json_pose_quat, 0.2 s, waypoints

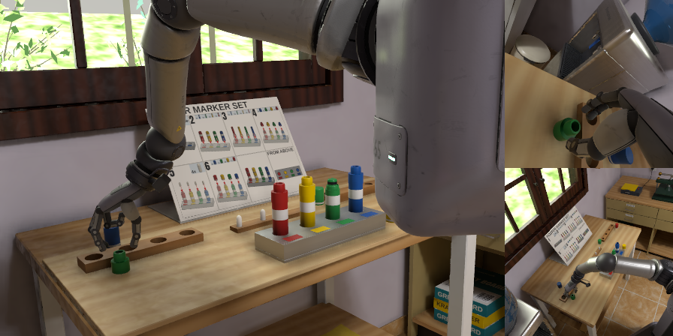R 474 -456 61, 0 0 -100, 100 6 0, 40, tips 13 13 104, 20 66 105, 5 65 105, -9 33 55. Base. Camera 231 371 365, 0 -98 -21, -100 1 -4
{"arm": {"position": [0.474, -0.456, 0.061], "rotation": [0.001, 0.685, 0.728, -0.001], "gripper": 0.040, "thumb": [0.013, 0.013, 0.104], "index": [0.020, 0.066, 0.105], "middle": [0.005, 0.065, 0.105], "ring": [-0.009, 0.033, 0.055]}, "base": [0.000, 0.000, 0.000]}

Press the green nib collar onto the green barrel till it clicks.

{"arm": {"position": [0.475, -0.453, 0.046], "rotation": [-0.001, 0.687, 0.726, 0.000], "gripper": 0.039, "middle": [0.005, 0.066, 0.105]}, "base": [0.001, 0.000, 0.000]}
